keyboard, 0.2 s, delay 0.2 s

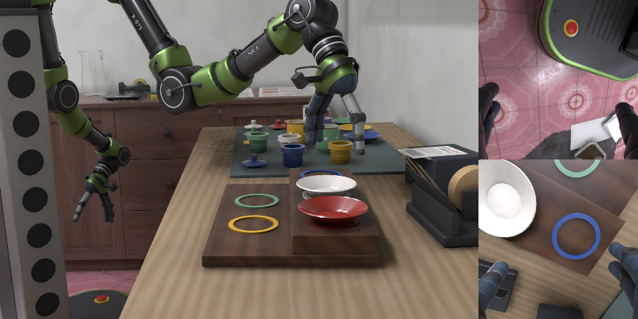R 168 211 1009, 1 100 0, -47 1 88, 114, tips 0 -66 145, 12 65 147, -12 65 147. L -518 630 1836, -14 95 -26, -54 -30 -79, 126, tips 0 75 145, 12 -74 147, -12 -74 147. Base. Camera 1114, -1 23 97, 100 3 0

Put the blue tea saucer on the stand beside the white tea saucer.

R> d14 f2 w46 k1 q2 x1
